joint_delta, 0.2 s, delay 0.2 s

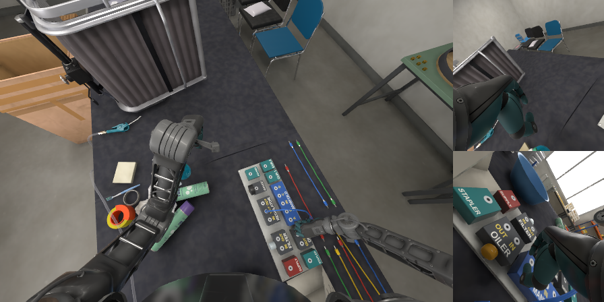R joints -36 82 -33 106 -49 32 19, 153 -360 64, 30 17 -94, -50 87 0, 11, tips 17 29 107, 17 66 108, 6 43 74, -10 40 66. L joints 20 1 -27 131 -7 -115 23, 450 91 419, 0 0 -100, -100 0 0, 11, tips 18 -28 106, 18 -65 107, 6 -43 75, -10 -41 66. Torso joints 507. Base. Head 0 69. Camera 216 0 895, 36 0 -93, 0 -100 0

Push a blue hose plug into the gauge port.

R611466498373371741435499t499500500i500500500m500500500r500500500 L500500500500500500500501t500501500i500500500m500500500r500500500 B500500500
